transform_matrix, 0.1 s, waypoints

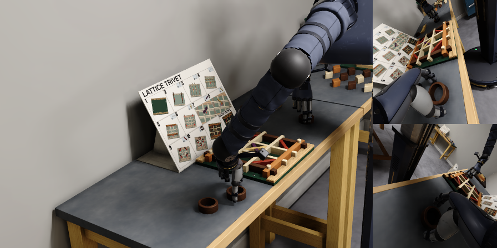R 176 -235 25, -1 2 -100, -14 99 2, 73, tips 15 3 124, 23 91 125, 6 90 125, -10 40 66, -21 39 59. L 324 379 25, 0 -2 -100, -14 99 -2, 73, tips 15 -3 124, 24 -91 125, 6 -91 125, -10 -40 66, -22 -39 60. Base. Camera -2 1783 866, 29 -87 -39, -95 -29 -6
right matrix: -0.990 -0.141 -0.009 0.176 -0.141 0.990 0.017 -0.235 0.006 0.018 -1.000 0.025; gripper: 0.073; thumb: 0.015 0.003 0.124; index: 0.023 0.091 0.125; middle: 0.006 0.090 0.125; ring: -0.010 0.040 0.066; little: -0.021 0.039 0.059
left matrix: -0.991 -0.135 -0.001 0.324 -0.135 0.991 -0.019 0.379 0.004 -0.018 -1.000 0.025; gripper: 0.073; thumb: 0.015 -0.003 0.124; index: 0.024 -0.091 0.125; middle: 0.006 -0.091 0.125; ring: -0.010 -0.040 0.066; little: -0.022 -0.039 0.060
base: 0.000 0.000 0.000

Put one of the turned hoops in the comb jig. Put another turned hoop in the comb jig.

right matrix: -0.991 -0.133 -0.001 0.176 -0.133 0.991 0.021 -0.235 -0.002 0.021 -1.000 0.026; gripper: 0.059; thumb: 0.015 0.010 0.124; index: 0.023 0.085 0.125; middle: 0.006 0.086 0.125
left matrix: -0.989 -0.146 0.007 0.324 -0.146 0.989 -0.019 0.380 -0.004 -0.020 -1.000 0.026; gripper: 0.059; thumb: 0.015 -0.008 0.124; index: 0.024 -0.084 0.125; middle: 0.006 -0.084 0.125; ring: -0.010 -0.040 0.067; little: -0.021 -0.039 0.060
